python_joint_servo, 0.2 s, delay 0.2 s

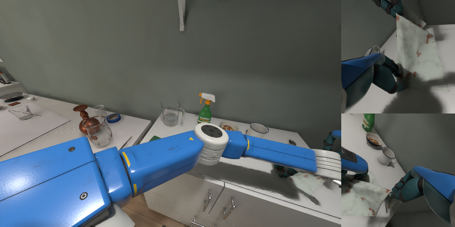R joints 55 54 -24 69 76 -76 -21, 701 -321 228, 0 0 -100, 82 57 0, 0, tips 15 36 125, 20 50 125, 5 48 126. L joints 86 -5 -74 50 44 -77 81, 620 -214 115, 1 1 -100, -100 -8 -1, 27, tips 14 -26 124, 21 -68 125, 4 -68 125. Torso joints 553. Base. Head 33 35. Camera 127 46 612, 69 45 -57, 55 -84 0
right.servo_j([0.962, 0.939, -0.423, 1.211, 1.331, -1.330, -0.358])
right.gripper.move(0.000)
right.move_thumb(0.015, 0.036, 0.125)
right.move_index(0.020, 0.050, 0.125)
right.move_middle(0.005, 0.048, 0.126)
left.servo_j([1.500, -0.085, -1.295, 0.869, 0.774, -1.338, 1.417])
left.gripper.move(0.027)
left.move_thumb(0.014, -0.026, 0.124)
left.move_index(0.021, -0.068, 0.125)
left.move_middle(0.004, -0.068, 0.125)
torso.move(0.553)
base.move(0.000, 0.000, 0.000)
head.move(0.579, 0.603)

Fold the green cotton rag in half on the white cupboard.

right.servo_j([0.965, 0.937, -0.424, 1.201, 1.332, -1.330, -0.363])
right.move_thumb(0.017, 0.053, 0.119)
right.move_index(0.020, 0.038, 0.121)
right.move_middle(0.005, 0.042, 0.122)
left.servo_j([1.496, -0.092, -1.293, 0.851, 0.778, -1.327, 1.409])
left.gripper.move(0.026)
left.move_thumb(0.015, -0.028, 0.125)
left.move_index(0.021, -0.066, 0.125)
left.move_middle(0.004, -0.066, 0.125)
